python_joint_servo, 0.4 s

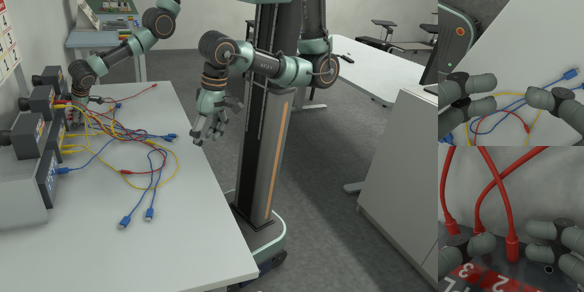R joints 28 -2 42 -32 -65 -63, 563 -326 19, 13 -45 -88, 26 88 -41, 25, tips 0 -22 130, 12 20 131, -12 20 130. L joints -14 13 124 13 -105 -149, 352 273 171, 8 -1 -100, 92 39 7, 24, tips 0 21 129, 12 -20 131, -12 -20 130. Torso joints 887. Base. Camera 715 838 580, -49 -69 -53, -83 56 5
right.servo_j([0.482, -0.029, 0.729, -0.552, -1.129, -1.106])
right.gripper.move(0.025)
right.move_thumb(0.000, -0.022, 0.130)
right.move_index(0.012, 0.020, 0.131)
right.move_middle(-0.012, 0.020, 0.130)
left.servo_j([-0.239, 0.228, 2.172, 0.235, -1.831, -2.601])
left.gripper.move(0.024)
left.move_thumb(0.000, 0.021, 0.129)
left.move_index(0.012, -0.020, 0.131)
left.move_middle(-0.012, -0.020, 0.130)
torso.move(0.887)
base.move(0.000, 0.000, 0.000)

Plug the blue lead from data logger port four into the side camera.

right.servo_j([0.431, -0.034, 0.839, -0.543, -1.182, -1.137])
right.gripper.move(0.024)
right.move_thumb(0.000, -0.021, 0.129)
right.move_index(0.012, 0.020, 0.130)
left.servo_j([-0.240, 0.229, 2.172, 0.236, -1.830, -2.600])
